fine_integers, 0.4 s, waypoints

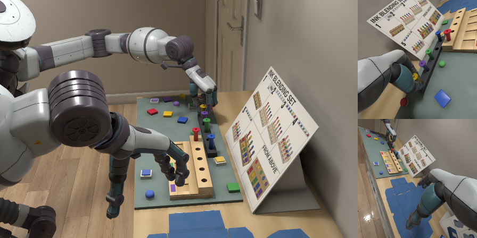R 499 -637 291, 0 0 -100, 87 50 0, 119, tips 21 -14 152, 30 130 154, 6 130 155. L 814 85 58, 2 -2 -100, -65 76 -3, 1, tips 21 -41 153, 24 -73 155, 9 -53 90. Base. Camera 443 -1235 763, 18 86 -48, 98 -22 -3
49909,-63653,29075,15725,27195,-25,11900,2134,-1354,15193,2992,12962,15359,576,13027,15451,81359,8470,5844,-10828,29407,-390,137,2133,-4125,15286,2402,-7268,15476,888,-5337,9047,0,0,0

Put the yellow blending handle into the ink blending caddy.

49909,-63684,29051,15861,27112,-8,11900,2126,-1344,15195,2996,12954,15362,572,13023,15453,81352,8475,7034,-10666,29374,-350,0,2228,-5226,14963,2591,-6232,15108,890,-5337,8420,0,8,0
